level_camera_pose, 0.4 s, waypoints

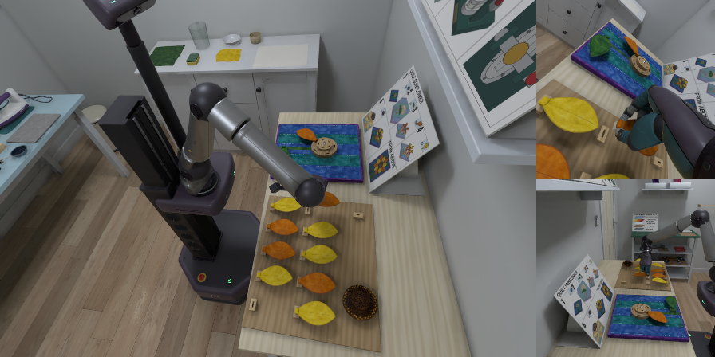R 54 791 536, 1 100 4, 21 -4 98, 4, tips 15 32 124, 16 59 125, 7 43 65, -10 41 58, -21 40 52. Base. Camera 883, -9 78 62, 99 11 0
R513698384501600504521496598004t500500500i500500500m500500500r500500500l500500500 B500500500

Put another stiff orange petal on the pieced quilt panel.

R523692410505600500565496576000t501507498i500492497m500501499r500502500l501500500
